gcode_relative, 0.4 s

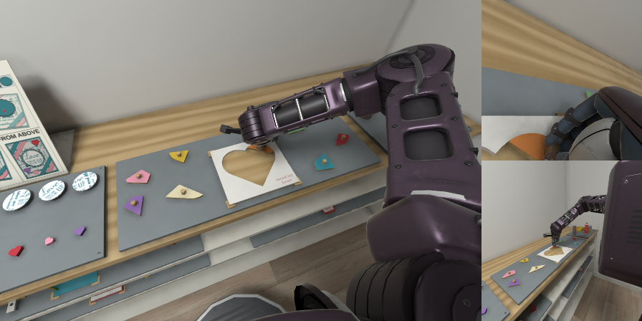R 506 -252 38, 4 -4 -100, 70 -71 6, 3, tips 13 31 105, 21 47 106, 5 47 105, -8 35 47, -18 35 42. Base. Head -22 52. Camera 121 -30 528, 57 -23 -79, -37 -93 0

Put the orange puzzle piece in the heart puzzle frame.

G91 G1 X-0.3 Y-0.5 Z-2.0 A0.1 B0.1 C0.7 S0.0
